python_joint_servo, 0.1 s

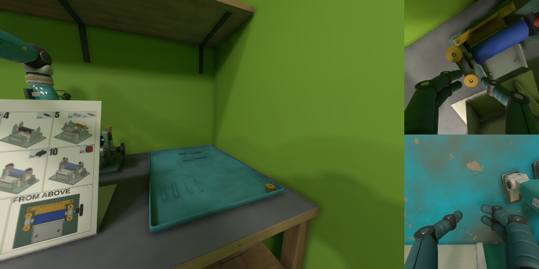R joints -1 34 -76 53 -31 -19 37, -83 -337 347, 0 0 -100, 34 94 0, 33, tips 0 -26 146, 12 24 147, -12 24 147. L joints 116 139 -112 69 -79 88 -103, 114 775 974, 0 0 -100, 59 -81 0, 33, tips 0 25 145, 12 -24 146, -12 -25 147. Torso joints 449. Base. Head 46 11. Camera 170 67 1046, 68 70 -19, 72 -70 0
right.servo_j([-0.020, 0.593, -1.323, 0.923, -0.536, -0.323, 0.649])
right.gripper.move(0.033)
right.move_thumb(0.000, -0.026, 0.146)
right.move_index(0.012, 0.024, 0.147)
right.move_middle(-0.012, 0.024, 0.147)
left.servo_j([2.020, 2.421, -1.963, 1.196, -1.372, 1.527, -1.791])
left.gripper.move(0.033)
left.move_thumb(0.000, 0.025, 0.145)
left.move_index(0.012, -0.024, 0.146)
left.move_middle(-0.012, -0.025, 0.147)
torso.move(0.449)
base.move(0.000, 0.000, 0.000)
head.move(0.801, 0.192)

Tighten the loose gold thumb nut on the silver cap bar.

right.servo_j([-0.020, 0.594, -1.323, 0.926, -0.536, -0.325, 0.648])
left.servo_j([2.001, 2.415, -1.962, 1.192, -1.355, 1.517, -1.297])
left.move_index(0.012, -0.025, 0.146)
head.move(0.801, 0.191)
